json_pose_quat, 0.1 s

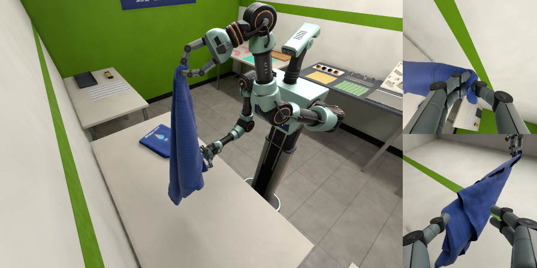R 523 -82 1136, 65 52 55, 6 -76 65, 72, tips 0 -45 145, 12 44 146, -12 44 146. L 642 -20 1681, 76 -41 -50, 31 -46 84, 0, tips 0 7 146, 12 -6 148, -12 -6 148. Base. Camera 912 438 1895, -44 -61 -67, -81 59 0
{"right": {"position": [0.523, -0.082, 1.136], "rotation": [0.094, 0.336, 0.335, 0.875], "gripper": 0.072, "thumb": [0.000, -0.045, 0.145], "index": [0.012, 0.044, 0.146], "middle": [-0.012, 0.044, 0.146]}, "left": {"position": [0.642, -0.020, 1.681], "rotation": [0.391, 0.795, 0.346, 0.310], "gripper": 0.000, "thumb": [0.000, 0.007, 0.146], "index": [0.012, -0.006, 0.148], "middle": [-0.012, -0.006, 0.148]}, "base": [0.000, 0.000, 0.000]}

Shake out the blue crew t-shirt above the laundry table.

{"right": {"position": [0.530, -0.074, 1.134], "rotation": [0.152, 0.286, 0.344, 0.881], "gripper": 0.071, "thumb": [0.000, -0.045, 0.146], "index": [0.012, 0.043, 0.147]}, "left": {"position": [0.643, -0.020, 1.682], "rotation": [0.391, 0.794, 0.346, 0.310], "thumb": [0.000, -0.026, 0.125], "index": [0.012, 0.020, 0.133], "middle": [-0.012, 0.019, 0.133]}}
